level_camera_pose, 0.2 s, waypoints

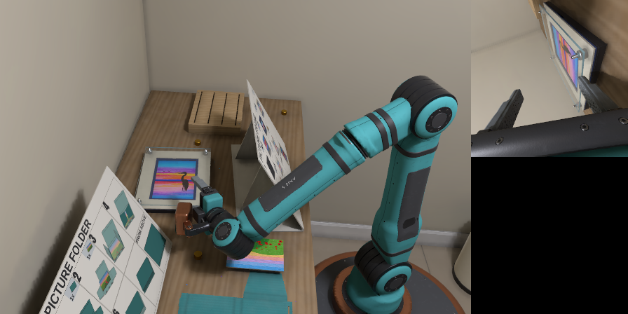R -74 906 987, -47 16 87, 1 98 -18, 88. Base. Camera 1001, 3 61 79, 100 -4 0
R482727497453516587501598482088 B500500500

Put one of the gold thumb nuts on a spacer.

R482717494451525583509597477073
